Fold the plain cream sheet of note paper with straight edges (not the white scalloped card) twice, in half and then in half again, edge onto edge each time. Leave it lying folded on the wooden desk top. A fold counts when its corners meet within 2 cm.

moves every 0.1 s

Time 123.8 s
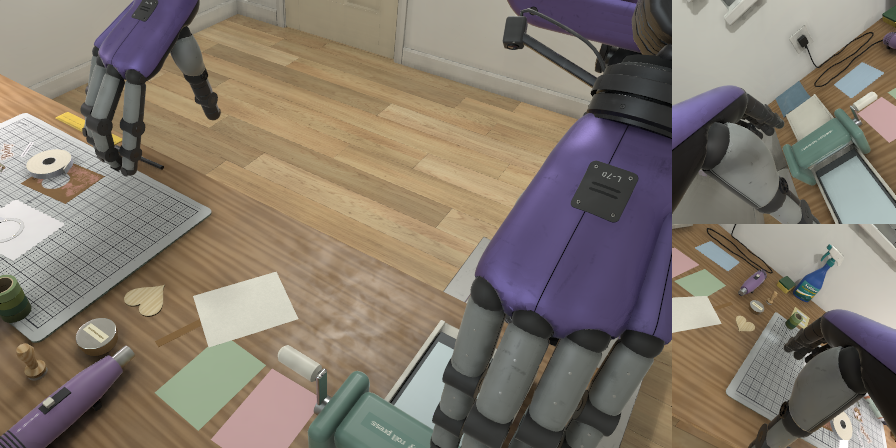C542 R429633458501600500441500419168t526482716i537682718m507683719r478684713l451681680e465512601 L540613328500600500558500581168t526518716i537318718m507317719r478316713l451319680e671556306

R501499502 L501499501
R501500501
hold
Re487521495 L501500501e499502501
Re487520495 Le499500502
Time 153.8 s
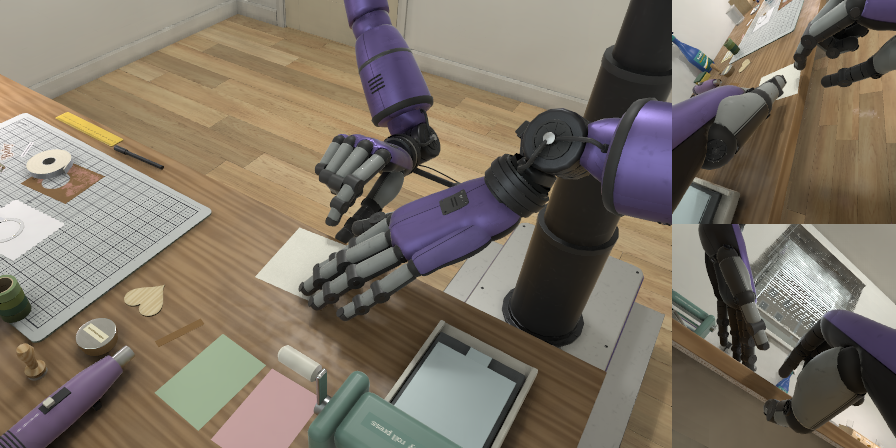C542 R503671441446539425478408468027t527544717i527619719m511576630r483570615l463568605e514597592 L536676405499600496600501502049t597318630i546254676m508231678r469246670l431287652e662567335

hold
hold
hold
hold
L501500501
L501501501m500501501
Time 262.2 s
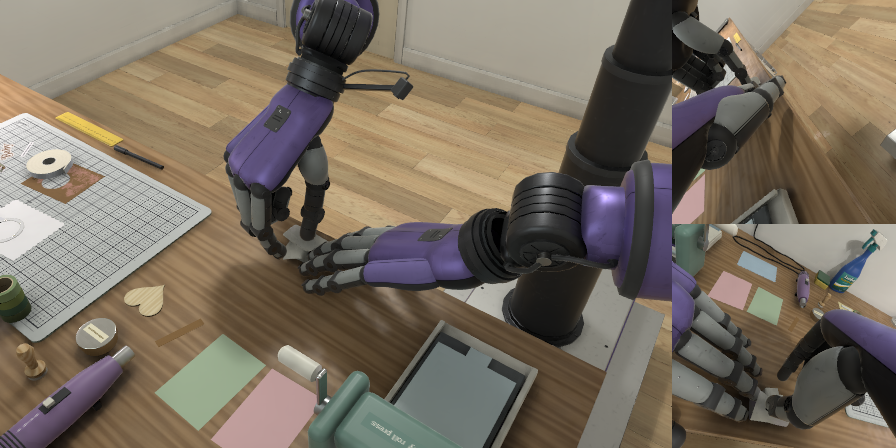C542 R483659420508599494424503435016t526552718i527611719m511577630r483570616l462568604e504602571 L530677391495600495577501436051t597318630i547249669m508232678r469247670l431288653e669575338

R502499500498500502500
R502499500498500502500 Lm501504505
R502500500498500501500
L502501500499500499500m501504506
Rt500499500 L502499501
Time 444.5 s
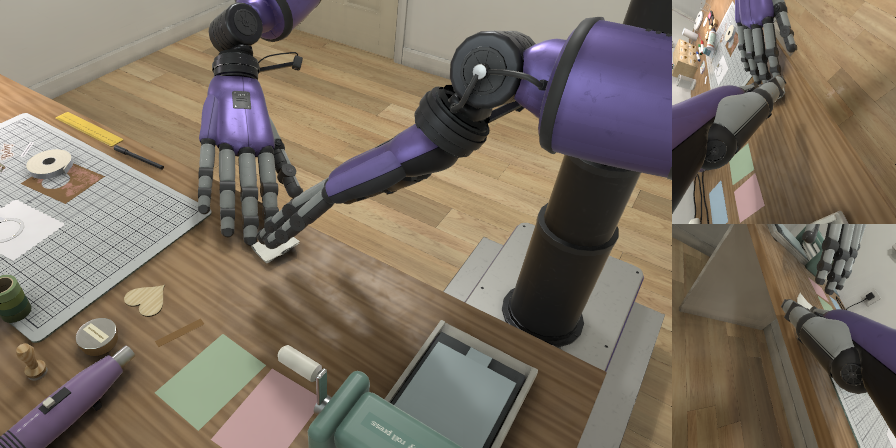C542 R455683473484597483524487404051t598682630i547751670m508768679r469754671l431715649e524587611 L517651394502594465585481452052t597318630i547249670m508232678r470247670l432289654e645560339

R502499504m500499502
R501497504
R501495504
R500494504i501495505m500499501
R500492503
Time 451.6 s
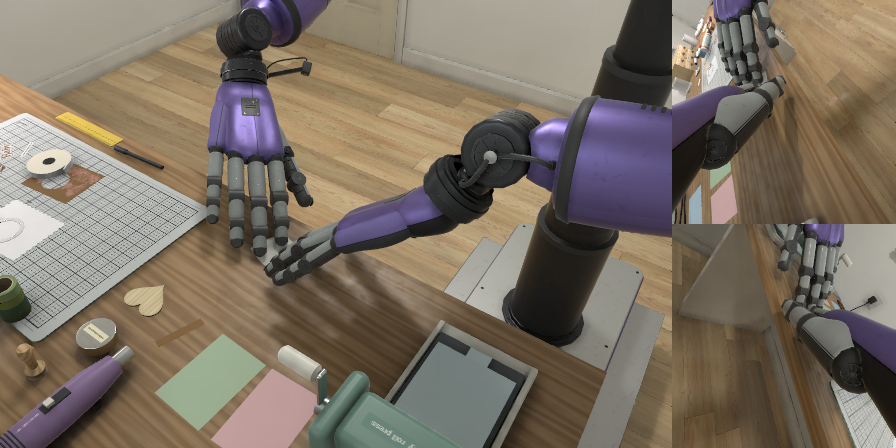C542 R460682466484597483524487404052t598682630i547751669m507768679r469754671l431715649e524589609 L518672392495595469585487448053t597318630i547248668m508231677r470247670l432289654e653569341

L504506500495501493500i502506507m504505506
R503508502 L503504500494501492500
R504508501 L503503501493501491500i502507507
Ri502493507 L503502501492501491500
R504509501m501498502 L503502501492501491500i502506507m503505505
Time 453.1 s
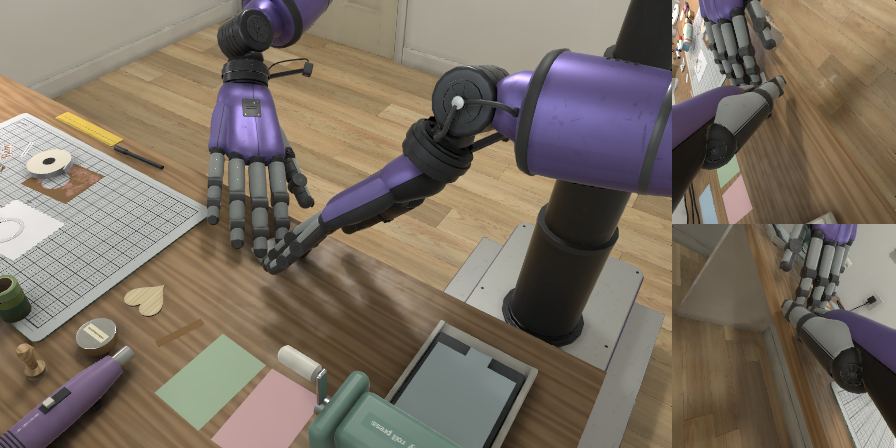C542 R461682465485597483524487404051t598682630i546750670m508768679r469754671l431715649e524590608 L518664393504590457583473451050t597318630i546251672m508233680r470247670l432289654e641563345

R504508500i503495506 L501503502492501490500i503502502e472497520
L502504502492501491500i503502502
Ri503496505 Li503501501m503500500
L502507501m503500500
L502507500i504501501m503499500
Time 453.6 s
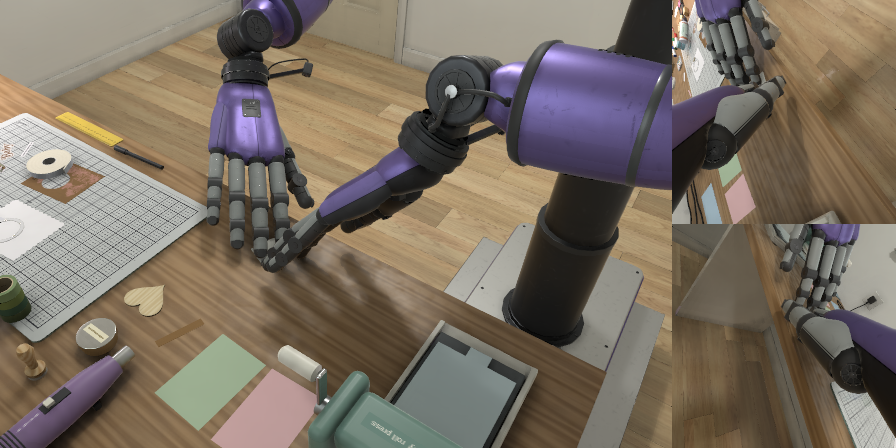C542 R461682465485597483524487404052t598682630i547751670m508768678r469754671l431715649e524590608 L518663393506589454582470452050t597318630i546251671m508233680r470247670l432289654e639563346

R504508501 Li504500501m503499499
hold
Li504500501m503498498
Li504500499m503499499
hold
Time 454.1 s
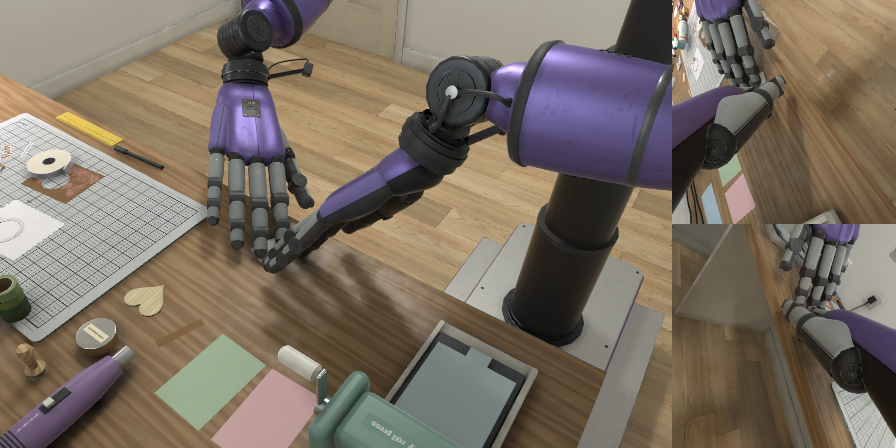C542 R461682465485597483524487404052t598682630i547752669m508769678r469754671l431715649e524590608 L518663393506589454582470452051t597318630i546250672m508232679r470247670l432289654e639563346

Lm503499498
Ri503494505m500499501
hold
R504507500i503494506 Li505498496
R504507500 Li505498495m502498498
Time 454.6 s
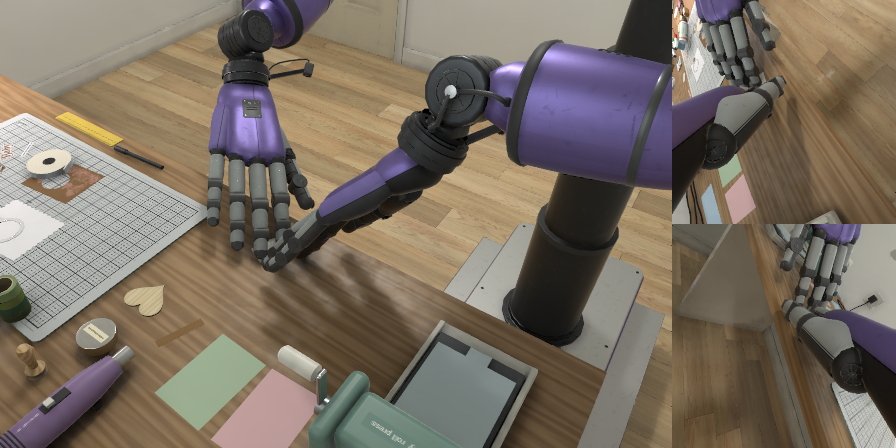C542 R461682465484597484524488404052t598682630i547751669m508769678r469754671l431715649e524590608 L518663393506589455582470452050t597318630i546251673m508232679r470247670l432289654e639563346

hold
R505508500 Li505498494
Li504499496
R505508499i503495506 Li504497495
R506508499 Li504495493m502501500
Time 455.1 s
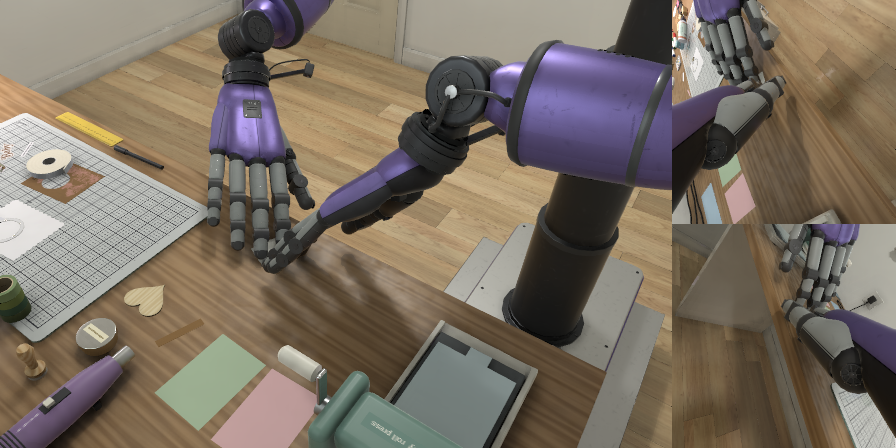C542 R461682465485597483524487404051t598682630i546750670m507768678r469754671l431715649e524590608 L518663393506589454582469452053t597318630i549247665m507230677r470247670l432289654e639563346

Li502500501
R505508500 Lm503501501
Li500502504m504502502
Ri504496505 Li500503504m504502503
Li499503504m505502503
Li499503504m505503504
Li499504505m505502502
Li499504505m506502502
Li499504506
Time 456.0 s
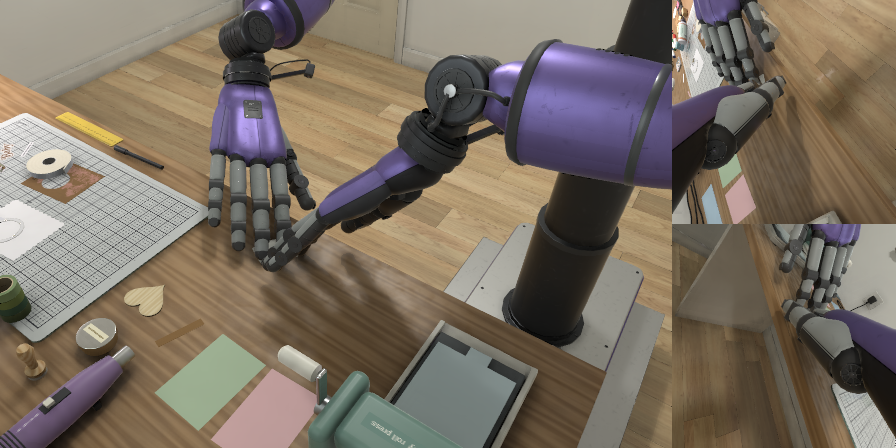C542 R462682464485597483524487404052t598682630i546751669m507768678r469754671l431715649e524590608 L517663394506589454582469452052t597318630i548248667m506232678r470247670l432289654e638563346

Ri504495505 L502505500i499504506e482499516
R503508501m501499501 L501501501i499504506m507501502e483502517
R503508502 L500498502e482503518
R502507503i504495506 L500496502i499503504e483503517
R502507503 L500494502m506500500
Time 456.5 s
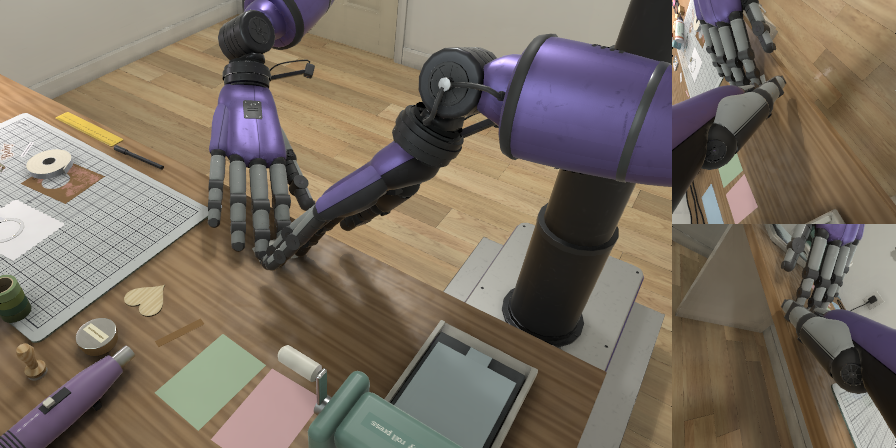C542 R461682464485597484524488404053t598682630i547752668m508769677r469754671l431715649e524590608 L517661394509588453581467452051t597318630i547250671m509233680r470247670l432289654e638566349

Ri504494507 L499493503i499502502
R503507503 L499492502i499501500m504500500
R503505503i503493507m500498503 L501490501i500498497m502499499
R503502504i503493508 L502490499i500497496m500499499
R503498504i503492508 L502492497501501500500m496499499
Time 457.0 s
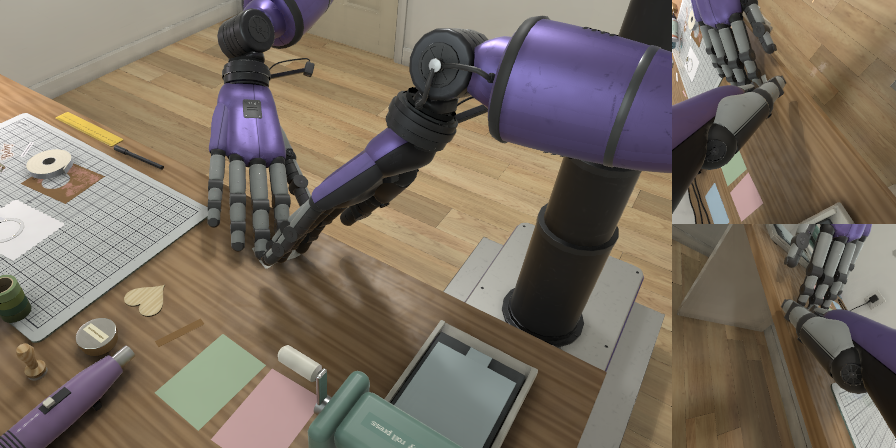C542 R461682465484598485524489403053t598682630i547752668m508770677r469754671l431715649e524590608 L517657394511586451580463453051t597318630i546250671m513232679r470247670l432289654e635564350

R502496503m499497504 L503495495m495500499
R502495502i503493507 L504495494502500501500
R501494502e488506487 L505495494502499502500
R501492502i501497504m499499500 L507495494502499502500
R501491501m500501498 L508496493502500501500
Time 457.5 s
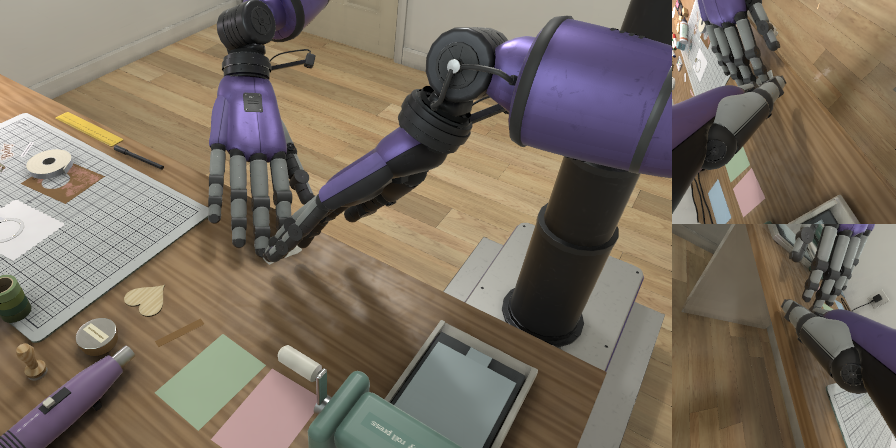C542 R461679466483598488524492403049t598682630i550747674m508767681r469754671l431715649e523590608 L519654391508588454581467451051t597318630i546249669m508232678r470247670l432289654e641564345

R500489501i499501500 L506497493502500501500
R499488502i498503497m500502498 L506498492503500501500
R499487504i497504495m500501499 L507500492503500501500
R498488506i498504495 L508500492502499501500
R495490509 L508500492502499501500
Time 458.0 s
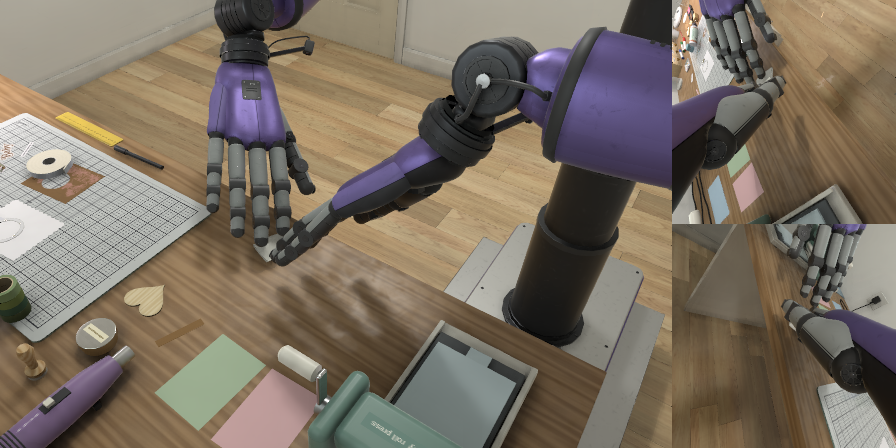C542 R461672467482598490525495403051t598682630i547750671m508768679r469754671l431715649e521587610 L522653387505591458582472449051t597318630i546249669m508232678r470247670l432289654e648565340

R492493512 L508500492502500501500
R490494513 L508501492502500501500
R489496514 L507501492502499501500
R488498517 L507502491501499501500
R487501519e490499496 L507502493501500501500
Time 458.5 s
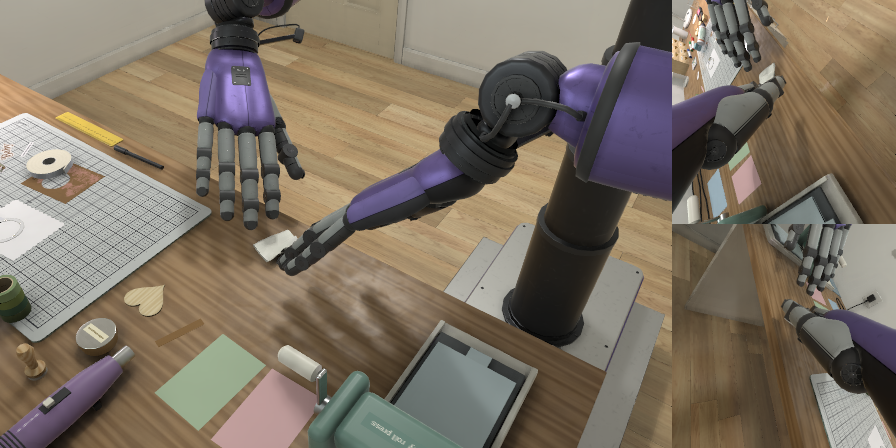C542 R456669473483598490525494403052t598682630i547751669m508768678r469754671l431715649e519582614 L525654382503592462583477449051t597318630i546249669m508232678r470247670l431289654e656566336

R487501519 L507501494502500501500
R488502519 L506501493
R488501518 L506502493501500500500
R489501516 L506503494501500500500
R491500513 L505502495501500501500
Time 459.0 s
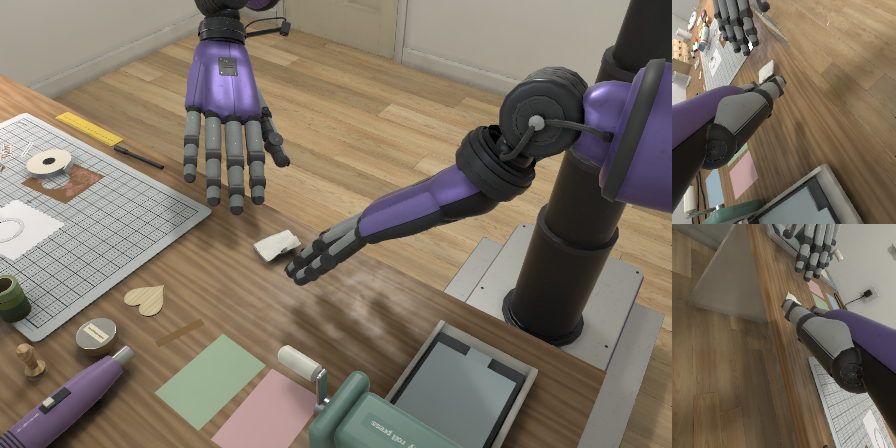C542 R448670483483598489525494403052t598682630i547751669m508768678r469754671l431715649e520579618 L528655378501594465583480448051t597318630i546249669m508232678r470247670l432289654e662566334

R494500510 L504501497
hold
hold
hold
hold
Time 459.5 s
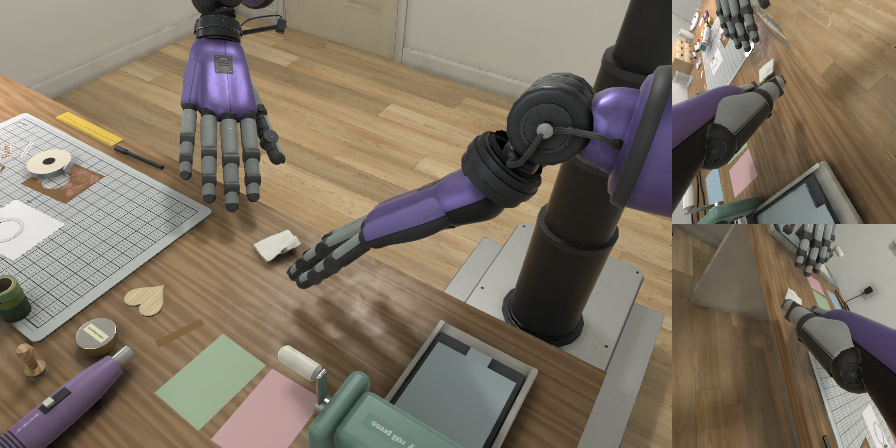C542 R446670486483598490525495403052t598682630i547751669m508768678r469754671l431715649e519578618 L529656377500594465583481448051t597318630i546249669m508232678r470247670l432289654e664567333

hold
L501499501
R498497503 L499499502500500501500
R493493507 L495500504501500502500
R489488510 L491501507501500503500
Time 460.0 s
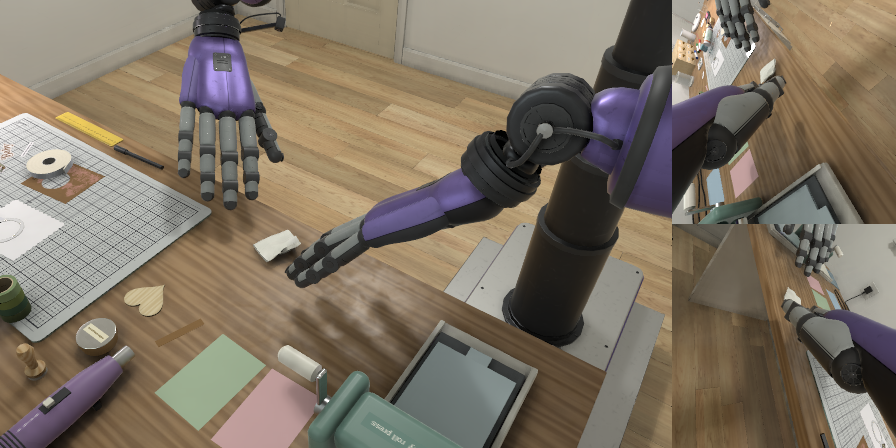C542 R445668487482598490525495403052t598682630i547751669m508768678r469754671l431715649e519577619 L528656378499594466583482448051t597318630i546249669m508232678r470247670l432289654e664567334

R487487513 L488502509501500505500
R485485515 L486502509502500506500
R484483516 L485502509502500506500
R483481517 L484502509502500507500
R482481518 L482502511502500508500
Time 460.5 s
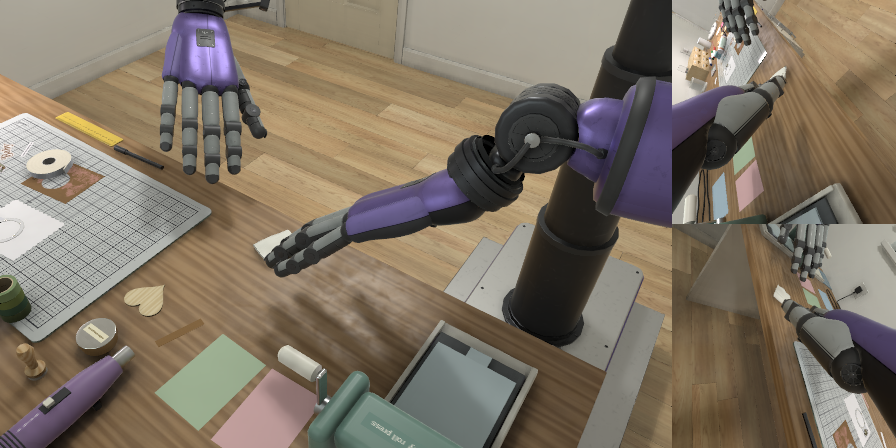C542 R437660494482598489525494404052t598682630i547751669m508768678r469754671l431715649e517572622 L519657382491595470585491448051t597318630i546249669m508232678r470247670l432289654e663572338

R481481519 L481503511502501508500
R480480519 L479503511502501508500
R479480519 L477505512502500509500
R479480519 L476505513502500510500
R480480518 L476505513502501510500e494510513
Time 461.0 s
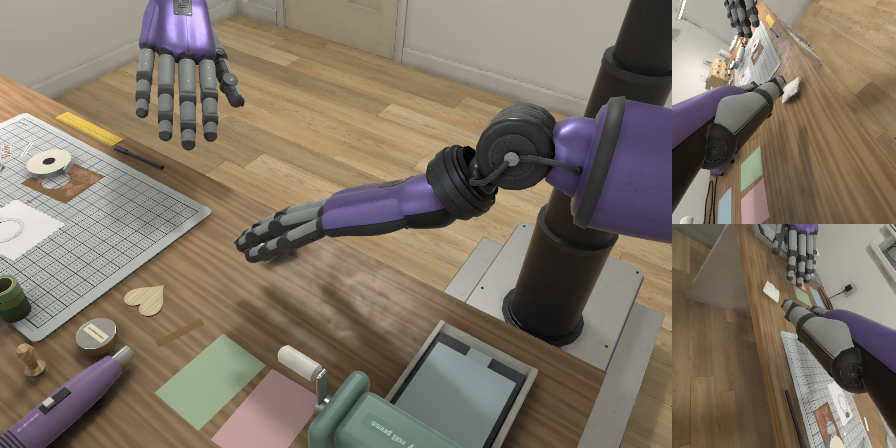C542 R426649505482598489525493404052t598682630i547751669m507768678r469754671l431715649e515568624 L506660388479594474585504448051t597318630i546249669m508232678r470247670l432289654e660578344

R482480516 L477506514502501510500
R483482515 L475506514502500510500
R484484515 L474507515503500510500
R486486514 L474508515502501510500
R487487511 L475508515502501510500
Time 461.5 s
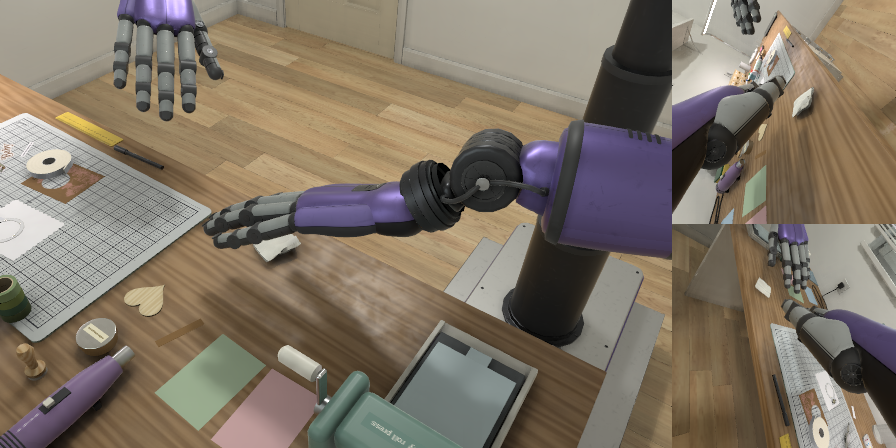C542 R417640513482598489525493403052t598682630i547751669m507768678r469754671l431715649e511564625 L491664395466592479584519448051t597318630i546249669m508232678r470247670l431289654e656584353

R492491508 L476509515502500510500
R496495504 L475509514502500510500
L475510515502500510500
L475508514502500510500
L478508514502500509500
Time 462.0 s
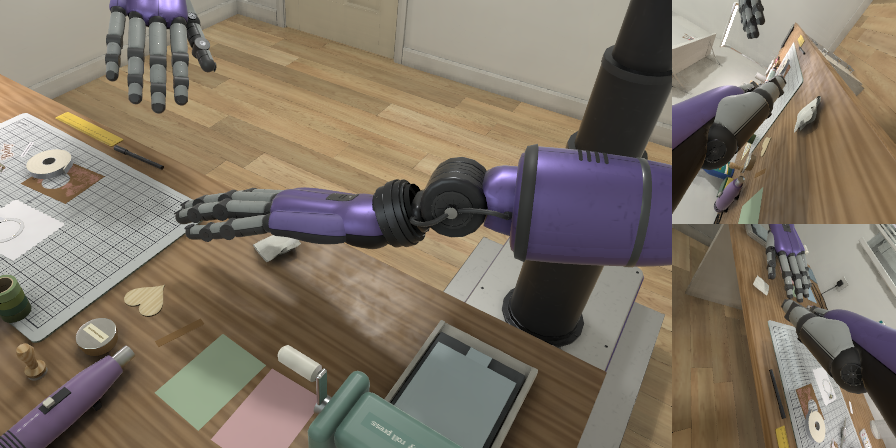C542 R414637515483598490525495403052t598682630i547751669m508768678r469754671l431715649e509563625 L476669402454587483580533450051t597318630i546249669m508232678r470247670l432289654e650590365

L479507513501500509500
L481508512501500508500
L482507511501500507500
L484506509501499506500
L486504509501500506500
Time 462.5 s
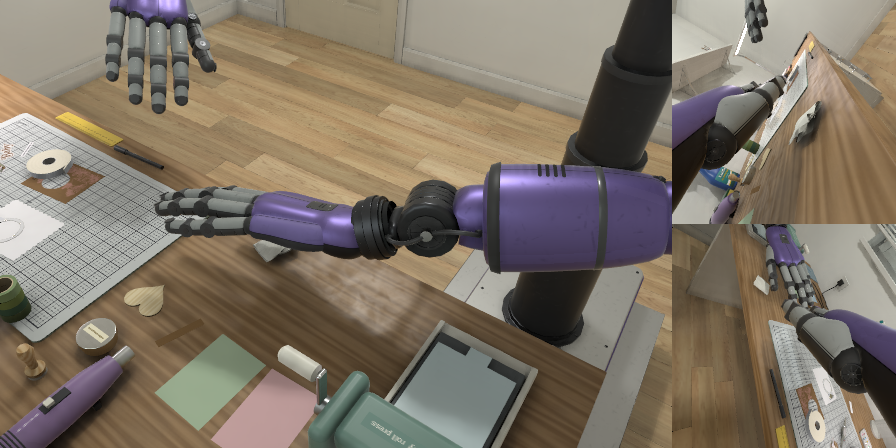C542 R414637515482598491525495403052t598682630i547751669m508768678r469754671l431715649e509563625 L464673407444582486576543451051t597318630i546249669m508232678r470247670l432289654e643592376

L491503508500500505500
L496500505
hold
hold
hold
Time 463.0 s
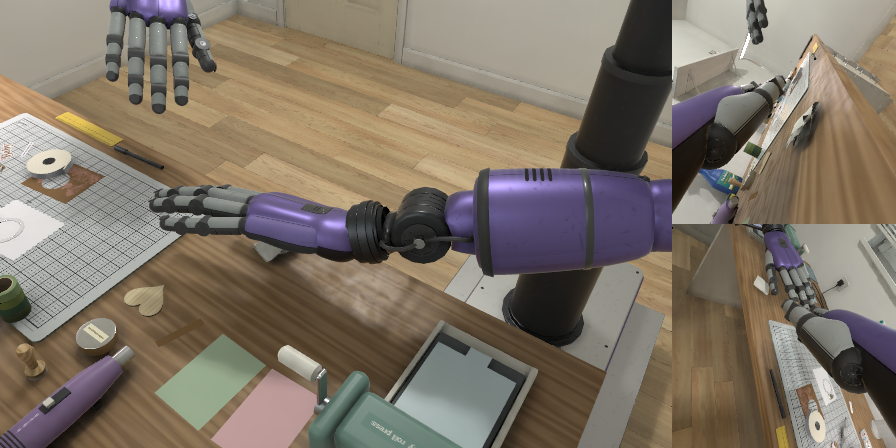C542 R414637515483598490525495403052t598682630i547751669m508768678r469754671l431715649e509563625 L461674409441579486574546451051t597318630i546249669m508232678r470247670l432289654e642593379

hold
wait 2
R501500500 L501499504
hold
R501499500 L502499504
hold
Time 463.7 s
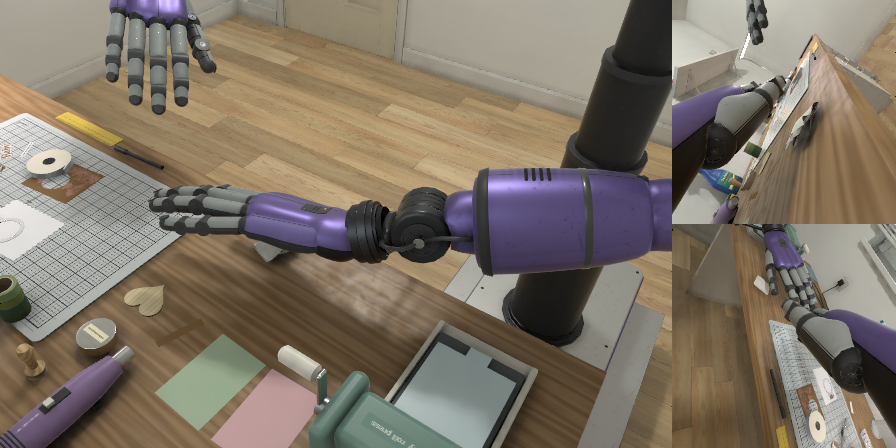C542 R414638515483598491525495403052t598682630i547751669m508768678r469754671l431715649e509563625 L461674409441579486574546451051t597318630i546249669m508232678r470247670l432289654e642593380

hold
L507490500500500499500
L512481497500500498500
L517476497500500497500
L519476496499500497500e506487471
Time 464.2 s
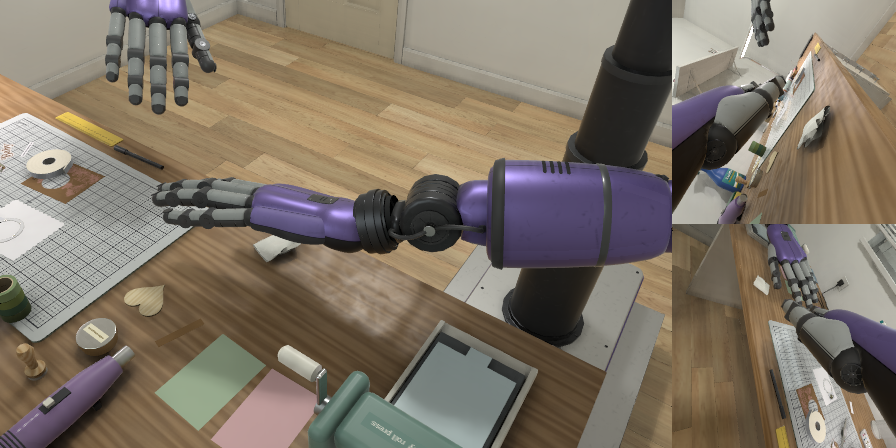C542 R414637514483598490525495403052t598682630i547751669m508768678r469754671l431715649e509563625 L465668407443581485575544451051t597318630i546249669m508232678r470247670l432289654e647594376

L520473496499501497500
R501500501 L521472495500501496500
L524472494500501495500
L526474493499501495500
L528475491499501495500
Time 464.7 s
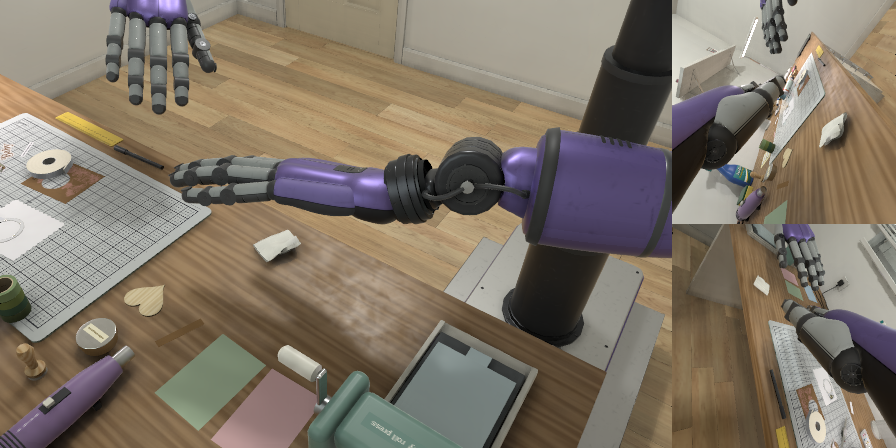C542 R414638514483598491525495403052t598682630i547751669m508768678r469754671l431715649e509563625 L477653402447583483577539450051t597318630i546249669m508232678r470247670l432289654e656591362

L529476490499501494500
L531476489499501494500
L532477489499500493500e510478470
L533478488499500493500
L532476487498501493500
